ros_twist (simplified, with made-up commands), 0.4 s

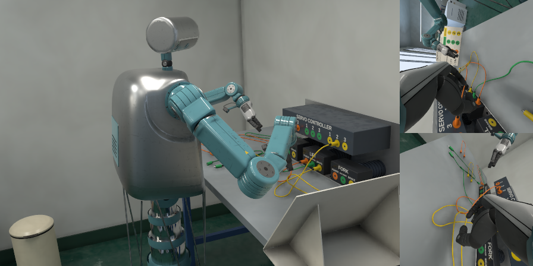R 446 -162 111, 23 -8 -97, 30 95 0, 13, tips 17 27 107, 17 66 108, 6 44 74. L 500 168 173, 53 -15 -83, 28 96 1, 12, tips 17 -28 106, 17 -67 108, 7 -43 75. Base. Camera -274 -1385 653, 29 92 -26, 94 -32 -7

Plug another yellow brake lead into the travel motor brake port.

right_twist: {linear: {x: 0.000, y: 0.000, z: 0.000}, angular: {x: 0.00, y: 0.00, z: 0.00}}
right_gripper: {position: 0.013}
right_thumb: {thumb_x: 0.000, thumb_y: 0.000, thumb_z: 0.000}
right_index: {index_x: 0.000, index_y: 0.000, index_z: 0.000}
right_middle: {middle_x: 0.000, middle_y: 0.000, middle_z: 0.000}
left_twist: {linear: {x: -0.030, y: 0.045, z: -0.027}, angular: {x: -0.02, y: -0.04, z: -0.17}}
left_gripper: {position: 0.012}
left_thumb: {thumb_x: 0.000, thumb_y: 0.000, thumb_z: 0.000}
left_index: {index_x: 0.000, index_y: 0.000, index_z: 0.000}
left_middle: {middle_x: 0.000, middle_y: 0.000, middle_z: 0.000}
cmd_vel: {linear: {x: 0.000, y: 0.000}, angular: {z: 0.000}}
